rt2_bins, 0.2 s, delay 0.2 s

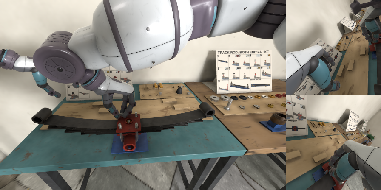R 597 53 121, 0 1 -100, 53 -85 -1, 4, tips 22 43 152, 35 69 154, 9 66 153. L 719 298 170, 17 -20 -97, -63 73 -26, 57, tips 21 -19 153, 30 -97 155, 6 -96 155. Base. Head -4 31. Camera 270 -6 395, 85 -6 -52, -7 -100 0

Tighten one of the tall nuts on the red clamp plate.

0 128 128 128 128 128 127 255 128 126 130 128 128 128 128 129 129 128 128 128 128 128 128 134 128 128 128 128 128 128 128 128 128 128 128 128 128 128
